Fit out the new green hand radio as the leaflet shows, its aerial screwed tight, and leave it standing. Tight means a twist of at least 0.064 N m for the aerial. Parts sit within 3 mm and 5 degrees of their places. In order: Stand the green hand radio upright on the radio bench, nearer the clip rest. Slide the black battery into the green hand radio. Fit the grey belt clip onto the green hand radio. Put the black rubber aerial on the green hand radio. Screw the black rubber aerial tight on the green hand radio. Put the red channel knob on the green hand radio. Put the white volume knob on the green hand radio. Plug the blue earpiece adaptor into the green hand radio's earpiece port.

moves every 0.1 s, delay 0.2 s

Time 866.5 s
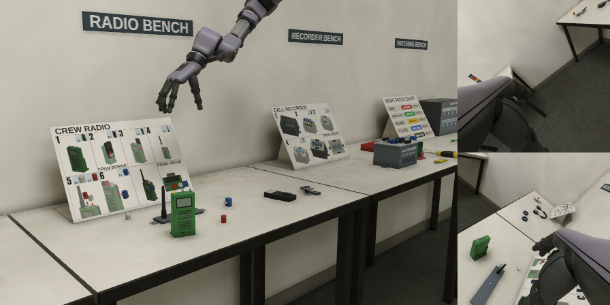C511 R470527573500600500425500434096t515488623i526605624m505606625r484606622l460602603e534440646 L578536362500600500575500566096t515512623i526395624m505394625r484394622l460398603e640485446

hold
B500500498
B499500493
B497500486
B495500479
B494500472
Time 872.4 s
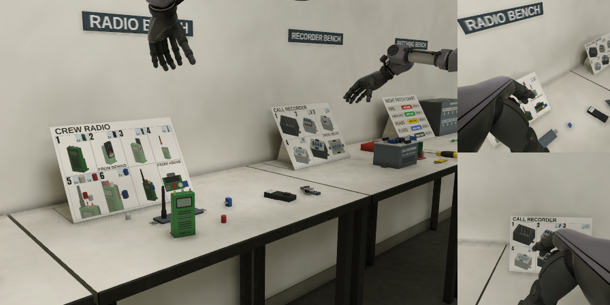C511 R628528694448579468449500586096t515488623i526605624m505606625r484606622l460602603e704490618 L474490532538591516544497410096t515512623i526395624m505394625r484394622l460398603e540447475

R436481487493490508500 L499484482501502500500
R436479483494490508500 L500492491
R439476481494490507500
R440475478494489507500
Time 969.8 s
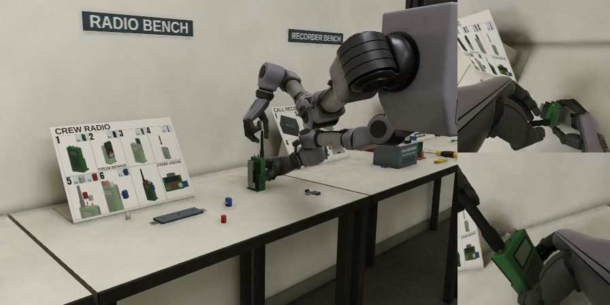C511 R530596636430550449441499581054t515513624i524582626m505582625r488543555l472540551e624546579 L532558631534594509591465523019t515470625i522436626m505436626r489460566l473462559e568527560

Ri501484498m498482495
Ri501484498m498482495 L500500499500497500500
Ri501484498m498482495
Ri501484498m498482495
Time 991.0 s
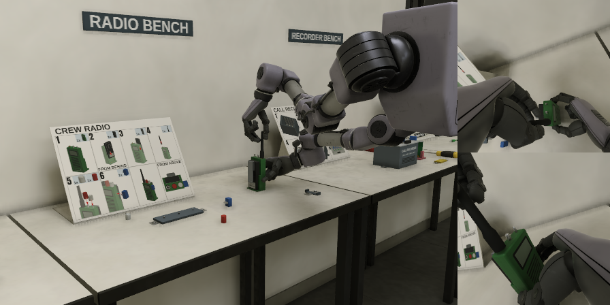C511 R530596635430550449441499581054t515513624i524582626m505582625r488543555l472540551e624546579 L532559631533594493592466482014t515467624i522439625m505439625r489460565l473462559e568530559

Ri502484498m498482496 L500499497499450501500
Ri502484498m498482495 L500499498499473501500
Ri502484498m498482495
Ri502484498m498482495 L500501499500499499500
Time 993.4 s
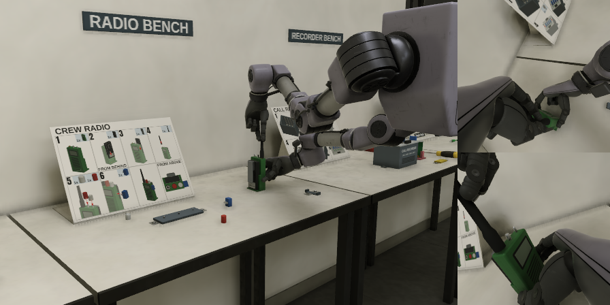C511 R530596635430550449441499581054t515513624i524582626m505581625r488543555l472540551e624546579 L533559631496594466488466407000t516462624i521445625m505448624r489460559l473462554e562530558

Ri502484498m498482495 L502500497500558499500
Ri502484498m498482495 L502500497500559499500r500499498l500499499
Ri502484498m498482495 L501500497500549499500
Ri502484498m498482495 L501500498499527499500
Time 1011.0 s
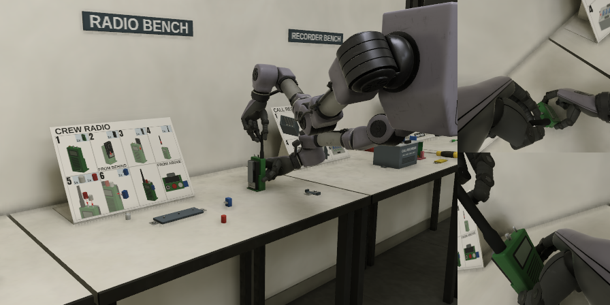C511 R530596635430550449441499581054t515513624i524582625m505581625r488543555l472540551e624545579 L532559632526594477570465438015t515468624i522438626m505439625r489459565l473463558e567532558

Ri502484498m498482495 L499500497499441501500
Ri502484498m498482495 L500500496499441501500
Ri502485498m498482495 L500500496499443501500
Ri502485498m498482495 L501500497499461500500
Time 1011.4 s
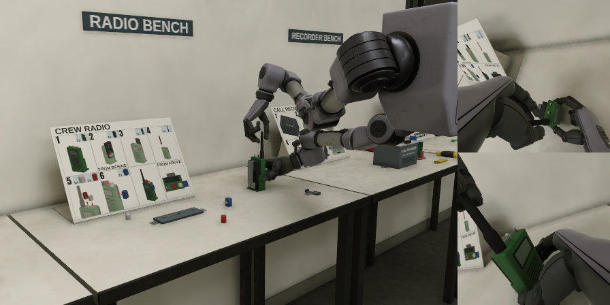C511 R530596636430550449441499581054t515513624i524582625m505581625r488543555l472540551e624545579 L532559631534594503593466511015t515468624i522438626m505439625r489460566l473462559e568527560

Ri502484498m498482495 L500499499500483500500
Ri502485498m498482495
Ri502485498m498482495
Ri502484498m498482495 Lt500499500i500503500
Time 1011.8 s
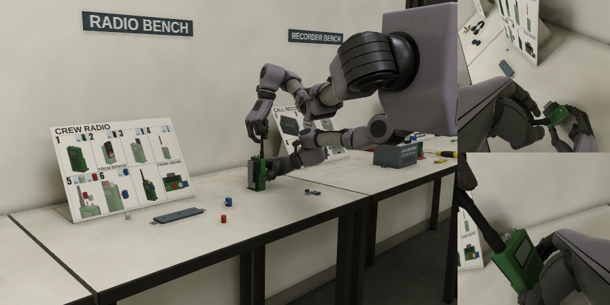C511 R530596635430550449441499581054t515513624i524582625m505581625r488543555l472540551e624545579 L532559631529594518579466551015t515468624i522438626m505439625r489460566l473462559e567523561

Ri502484498m498482495 Lt500495500i499506500m500504501
Ri502484498m498482495 L500501500500502500500i499507500
Ri502485498m498482495 L500501500500504500500t500495500i499507499m500505500
Ri502485498m498482495 L500501500500509500500i499506499m500506499
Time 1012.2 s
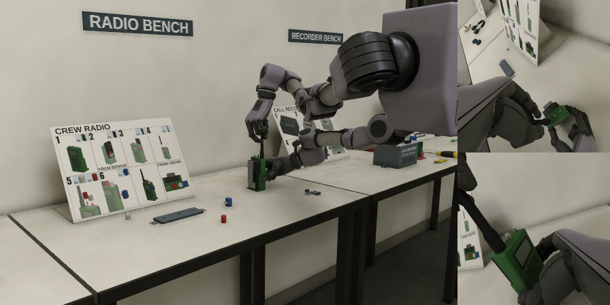C511 R530596636430550449441499581054t515513624i524582625m505581625r488543555l472540551e624545579 L532559631529594517579466550008t515465624i521443626m505441626r489460566l473462559e567523561

Ri502485498m498482495 L500500501500526500500t499500500i500502500m500506500
Ri502485498m498482495 L500501502500546500500i500501499m500505500
Ri502485498m498482495 L501501503501557499500t500491497i500505498m500502498r500500499
Ri502485498m498482495 L501501503501559499500t501483495i499509497m500503497r500500497l500500498
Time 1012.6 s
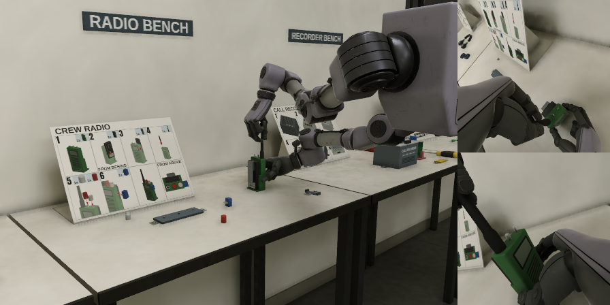C511 R530596636430550449441499581054t515513624i524582625m505581625r488543555l472540551e624546579 L532559631533594506592466519005t515466625i521445626m505447626r489460566l473462559e568527560

Ri502484498m498482495 L501500503501558500500t502477491i499512495m500506495
Ri502484498m498482495 L502500503501559500500t502479492i499513495m500507496r500500497l500500497
Ri502484498m498482495 L503500502501559499500i499512495r500500497
Ri502484498m498482495 L503500501501559499500m500507496l500500498
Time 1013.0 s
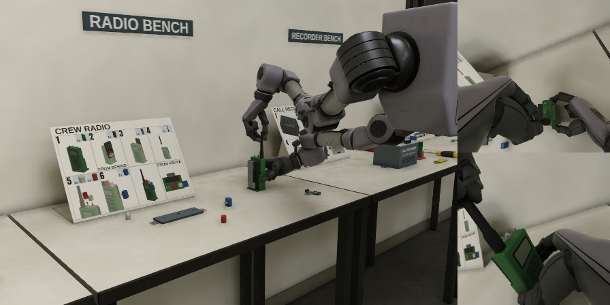C511 R530596636430550449441499581054t515513624i524582625m505581625r488543555l472540551e624545579 L532559632527594479575466444000t516462624i521446626m505447624r489460563l473462557e568532558

Ri502484498m498482495 L503500501501559499500r500500497l500500498
Ri502484498m498482495 L504500500500559499500
Ri502484498m498482495 L504500499500560499500r500499497l500499498
Ri502484498m498482496 L503500498500559499500
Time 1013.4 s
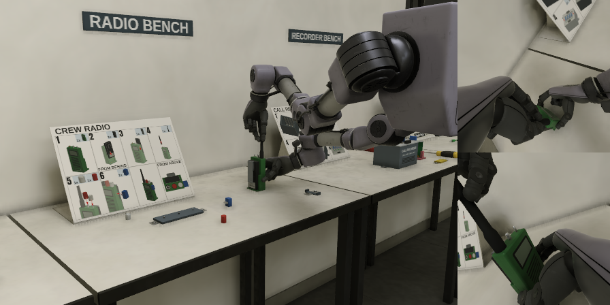C511 R530596636430550449441499581054t515513624i524582625m505581625r488543555l472540551e624545579 L533559632503594466508466406000t516462624i521446626m505447624r489460559l473462555e563532558

Ri502484498m498482496 L503500498500560499500r500499498l500499498
Ri502484498m498482495 L503500497500560499500
Ri502484498m498482495 L502500497500560499500
Ri502484498m498482495 L501500496500557499500t498483493r500499499l500499499
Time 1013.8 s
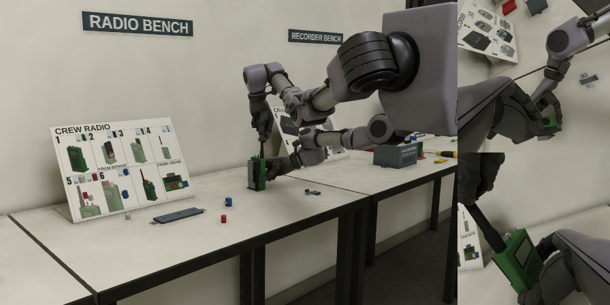C511 R530596636430550449441499581054t515513624i524582625m505581625r488543555l472540551e624546579 L533559631477594476435467432000t519460624i521445626m505449623r488458557l473461552e559525559

Ri502484498m498482495 L501500497499538499500
Ri502485498m498482496
Ri502485498m498483496
Ri502485498m498483496
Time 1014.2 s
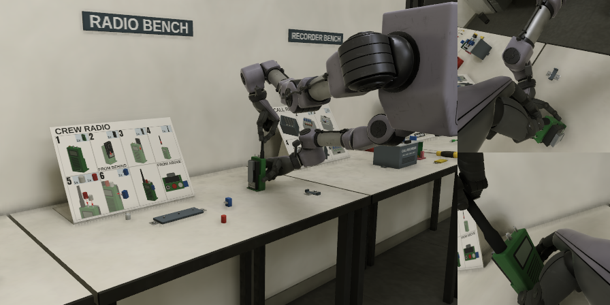C511 R530596636430550449441499581054t515513624i524582625m505581625r488543555l472540551e624546579 L533559631468594491409467476000t520457623i521444626m505450623r488457556l472460551e557517562

Ri502485498m498482495 Lt498488495i499511496m500503498
Ri502485499m498482496 Lt499496498i500504498m500501499
Ri502485499m498483496 Lt500501500i500499500m500499500
Ri502485498m498483496 L501500500500495498500
Ri502484498m498482496 L500500500500489496500t499501500m500499500
Ri502485498m498482496 L499501500500483495500t499501500i500499500m500498500
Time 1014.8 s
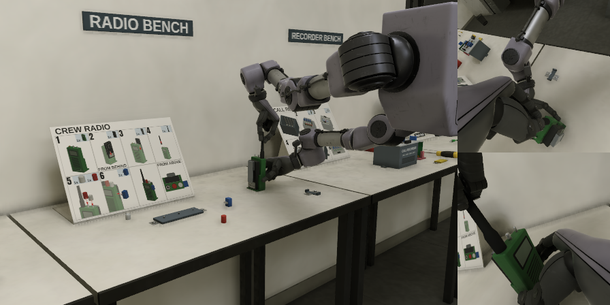C511 R530596636430550449441499581054t515513624i524582625m505581625r488543555l472540551e624546579 L533559631470595490409468474000t521459623i521442626m505449623r488457556l472460551e556517562

Ri502485498m498483496 L498501500500478494500t499502500i500498500m500496500
Ri502485498m498482495 L499501501501476492500t498508500i501492499m500490500r500501502l500501502
Ri502485498m498482495 L499501500501475492500t496514500i501488499m500484501r500501505l500501504
Ri502485498m498482495 L498501500502475492500t496514501i501491499m500483502r500501505l501502505
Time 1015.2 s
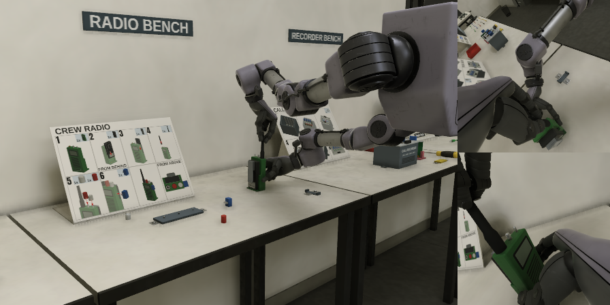C511 R530596636430550449441499581054t515513624i524582625m505581625r488543555l472540551e624546579 L533559631482597483418476449006t520463623i522439626m505445623r488458556l472460552e554522560

Ri502485498m498482496 L498502500503475493500t497507501i500497500m500492502r500501506l500501505
Ri502484498m498482496 L498503499503475493500t498501501i500502500m500499501r500501505l500501504
Ri502485498m498482495 L499505499502475492500r500501504
Ri502485498m498482495 L498507499502476491500
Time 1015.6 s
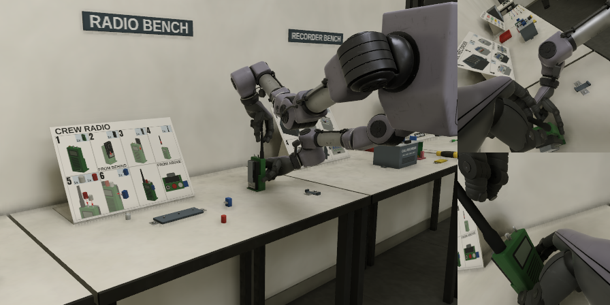C511 R530596635430550449441499581054t515513624i524582625m505582625r488543555l472540551e624546579 L533560631499599483439486422029t516475624i522431625m505431625r489459564l473462558e553532555

Ri502484498m498482495 L497509500502476491500
Ri502485498m498482495 L497511499502476490500
Ri502485498m498482495 L498511499503476490500
Ri502485498m498482496 L499512498502475492500
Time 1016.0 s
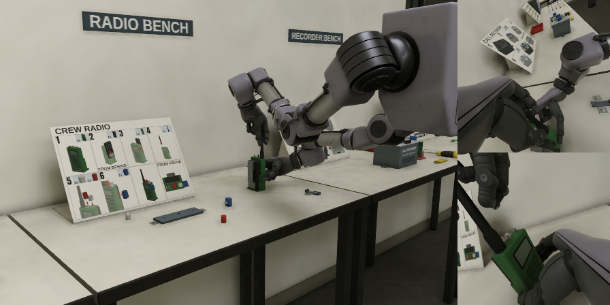C511 R530596635430550449441499581054t515513624i524582625m505581625r488543555l472540551e624546579 L532563631517598488468494405026t515474625i522433625m505432625r489460566l473462559e553542550

Ri502485498m498482496 L500512498502475495500
Ri502484498m498482495 L501512499501475497500
Ri502485498m498482495 L501511499501476498500
Ri502484498m498482495 L500509499501480498500
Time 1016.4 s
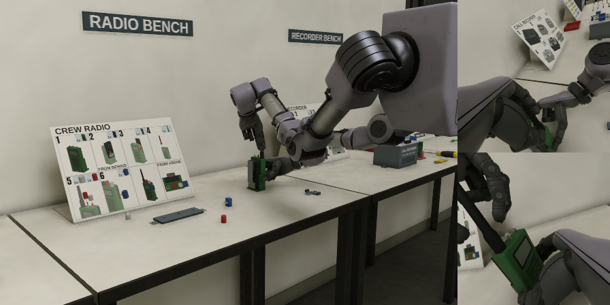C511 R530596635430550449441499581054t515513624i524582625m505582625r488543555l472540551e624546579 L532568631527596499504498400026t515474625i522433625m505432625r489460566l473462559e558552544

Ri502485498m498482495 L500507499501484498500
Ri502484498m498482495 L500504499500491499500
Ri502485498m498482495
Ri502485498m498482495
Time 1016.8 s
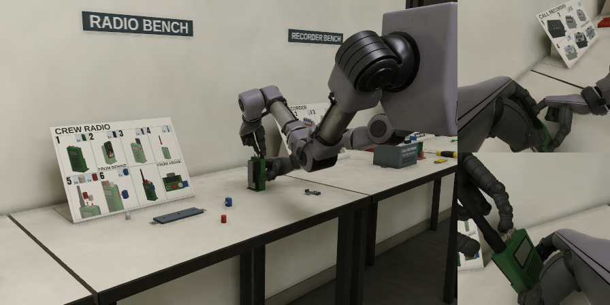C511 R530596635430550449441499581054t515513624i524582625m505581625r488543555l472540551e624545579 L532571631529595507527499404026t515474625i522433625m505432625r489460566l473462559e564556541

Ri502485499m498482496
Ri502485499m498482496 L501500500t500498500i500501500m500501500
Ri502485498m498482496 Lt500495500i500505500m500504500
Ri502484498m498482495 Lt500495500m500505500
Ri502484498m498482495 Lt500495500i500505500m500505500
Ri502485498m498482495 Lt500495500i500505500m500505500
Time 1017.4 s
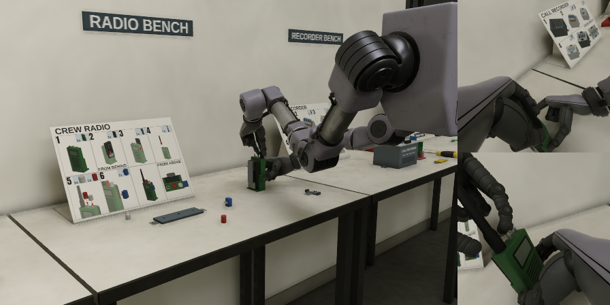C511 R530596635430550449441499581054t515513624i524582625m505582625r488543555l472540551e624546579 L532571631529595507527499404021t515470625i522436625m505435625r489460566l473462559e564556541

Ri502485498m498482496 Lt500495500i500505500m500505500
Ri502485498m498482496 Lt500495500i499505500m500505500
Ri502485498m498482495 Lt500500499m500502500
Ri502485498m498482495 Lt501488496i500506498m500504498r500500499
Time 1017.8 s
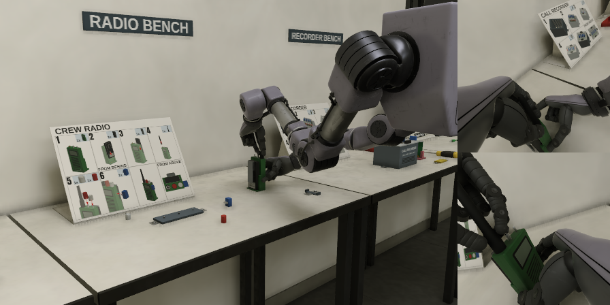C511 R530596635430550449441499581054t515513624i524582625m505581625r488543555l472540551e624546579 L532571631529595507527499404010t515466625i521441626m505441625r489460566l473462559e564556541

Ri502485498m498482495 Lt502476490i499511495m500510494r500500497l500500498
Ri502485498m498482496 Lt503472488i499513494m500512493
Ri502484498m498482496 Lt503478491i499510496m500509495r500500497l500500497
Ri502484498m498482495 Lm500510495r500500497
Ri502484498m498482495 L499500500501505500500l500500498
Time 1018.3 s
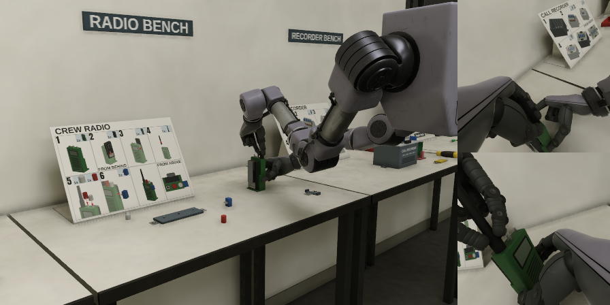C511 R530596635430550449441499581054t515513624i524582625m505582625r488543555l472540551e624546579 L533571631529595507527499404006t515463624i521443625m505442625r489460563l473462557e564556541

Ri502484498m498482495 L499500500501511500500r500500497l500500498
Ri502484498m498482495 L499500501500514500500t503477491i499511496m500511495l500500498
Ri502484498m498482495 L499500501500515500500t503474489i499512495m500512495r500499497l500499498
Ri502485498m498482496 L500500501500514500500t502471487i499514494m500513494l500499498
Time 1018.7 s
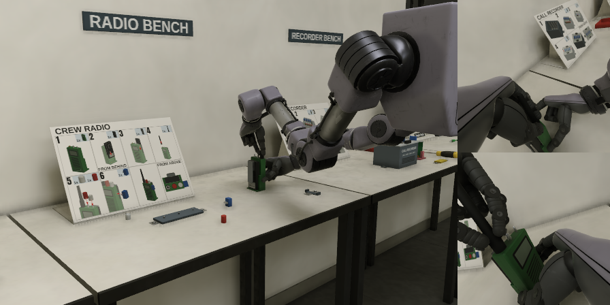C511 R530596635430550449441499581054t515513624i524582625m505581625r488543555l472540551e624546579 L532571631529595505517500402006t516463624i521443625m505442624r489460559l473462555e561555542

Rt502534492i502484498m498482496 L500500500500512500500t500477491i499511496m500510496r500499498l500499498
Ri502484498m498482496 L500500500500511499500t500479491i499510496m500509496r500499499
Ri502485498m498482495 L500500501500511499500t500476489i499512495m500511494r500499499l500499499
Ri502485498m498482495 L500500500500509500500t500473488i499514494m500512494r500498499
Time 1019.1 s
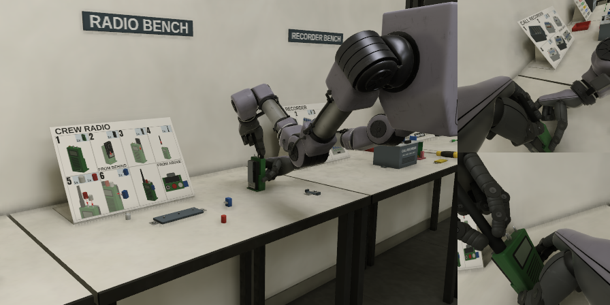C511 R530596636430550449441499581054t515513624i524582625m505581625r488543555l472540551e624546579 L532571631529596500499500400006t517463624i521443625m505442625r488459557l473461552e556552543

Ri502484498m498482495 L501500500500506500500t500470485i499515493m500513493l500499499
Ri502485498m498483496 L500500500500504500500t500470486
Ri502485498m498483496 L500500501500504499500
Ri502485498m498482496 L500500500500504499500
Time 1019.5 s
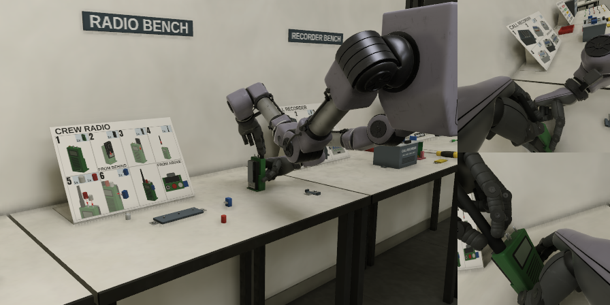C511 R530596636430550449441499581054t515513624i524582625m505581625r488543555l472540551e624546579 L532571631529596496488500401006t517463624i521443625m505442625r488457555l472460551e553550544

Ri502484499m498482496 L500500500500504500500
Ri502484499m498482496 L500500500499504500500
Ri502484498m498482495 L500500500499504500500
Ri502484498m498482495 L500500500500504500500
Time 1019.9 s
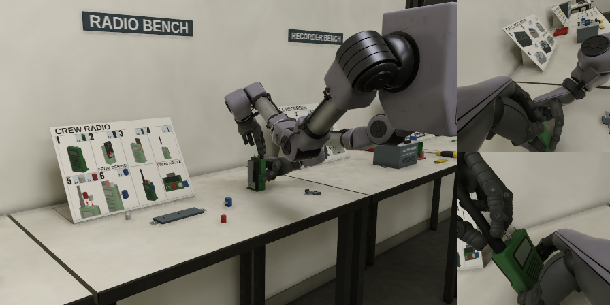C511 R530596636430550450441499581054t515513624i524582625m505582625r488543555l472540551e624546579 L532571631529596495483500401006t517463624i521443625m505442624r488457555l472460551e552548545

Ri502484498m498482496 L500500500500504500500
Ri502484498m498482496 L500500500500504500500
Ri502484498m498482496 L500500500500504499500t499470485i499514494
Ri502484498m498482496 L500500500500499500500
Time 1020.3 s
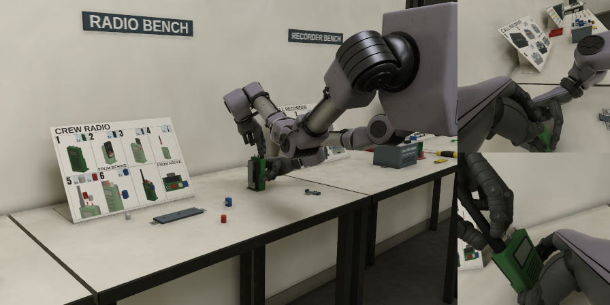C511 R530596636430550450441499581054t515513624i524582625m505581625r488543555l472540551e624546579 L532571631529596493478500403006t517463624i521443625m505442624r488457555l472460551e551547546

Ri502484498m498482496 L500500500
Ri502484498m498483496
Ri502484498m498482495
Ri502484498m498482495
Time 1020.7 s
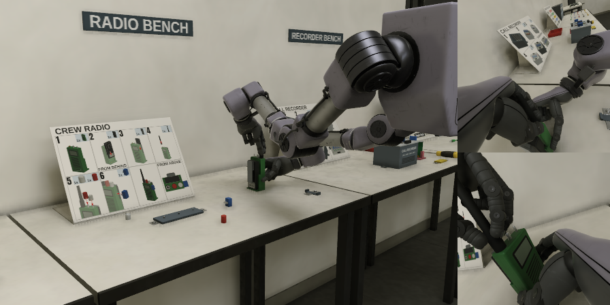C511 R530596636430550450441499581054t516513624i524582625m505582625r488543555l472540551e624546579 L532571631529596494478500402006t517463624i521443625m505442624r488457555l472460551e551548545

Ri502484498m498482496 Lt498471486m500514493
Ri502484498m498482496 L501500499
Ri502484498m498482496
Ri502484498m498483496 L502500499500502500500
Rt501534492i502484498m498482496
Ri502484498m498482496
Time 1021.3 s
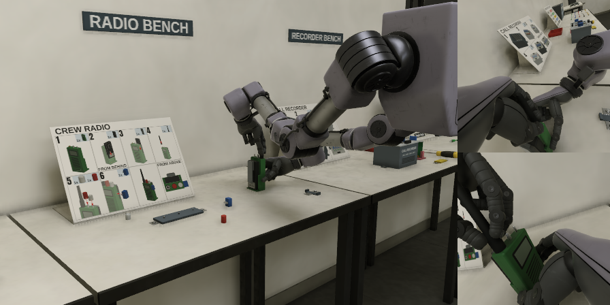C511 R530596636430550450441499581054t516513624i524582625m505581625r488543555l472540551e624546579 L532571631528596494478500402006t516463624i521443625m505442625r488457555l472460551e552548545

Ri502485498m498483496 L500500500499501499500
Ri502485498m498483496
Ri502485498m498482496
Ri502484498m498482496
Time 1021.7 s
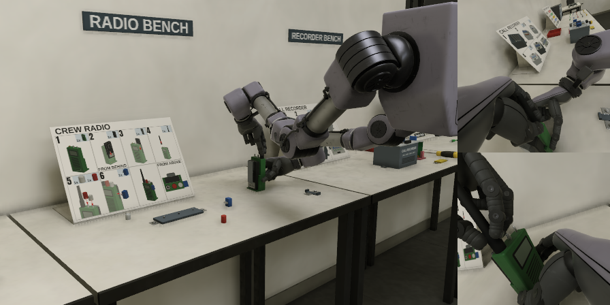C511 R530596636430550450441499581054t515513624i524582625m505581625r488543555l472540551e624546579 L532571631529596493477500403006t516463624i521443625m505442625r488457555l472460551e551547545

Ri502484498m498482496
Ri502484498m498482496 Lt498479491i499510496m500511495
Ri502485498m498483496 L501500500500501500500t499494498i500503499m500503499
Ri502485498m498482496 Lt500501500i500499500m500499500
Ri502484498m498482495
Ri502484498m498482495 Li500499500m500499500
Ri502485498m498482495 L499500499500501500500t500500499i500499500m500499500
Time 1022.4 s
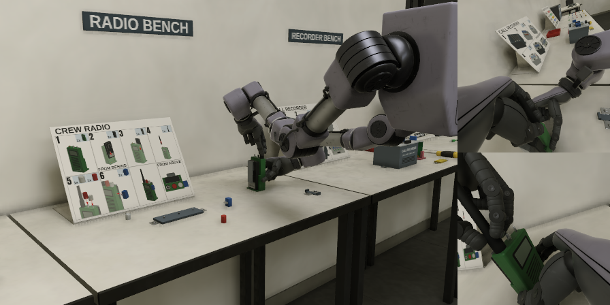C511 R530596636430550450441499581054t515513624i524582625m505581625r488543555l472540551e624546579 L533571631529596493476500403009t516465624i521442625m505441625r488457555l472460551e551547545

Ri502485498m498482496 L497499500t500503500i500497500m500496500
Ri502484498m498482496 L490496502500500500500t499508500i501493500m500492500r500502503l500501503
Ri502484498m498482495 L481494502t499510500i501489500m500492500r500503506l500501504
Ri502484498m498482495 L468494494502500501500t499506500i501492500m500496500r500502507l500501505
